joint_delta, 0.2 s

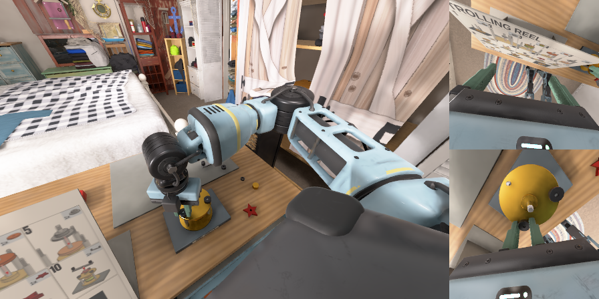R joints 122 31 -97 116 -88 84 126, 422 -94 107, 1 0 -100, -66 -75 -1, 22. L joints 4 137 40 105 133 -86 40, 436 283 338, 0 0 -100, 0 -100 0, 110. Torso joints 406. Base. Head -38 39. Camera 181 -53 502, 61 -48 -63, -62 -79 0

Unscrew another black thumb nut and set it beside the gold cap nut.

R503500499503499499247492 L501500501500501499500500 B500500500
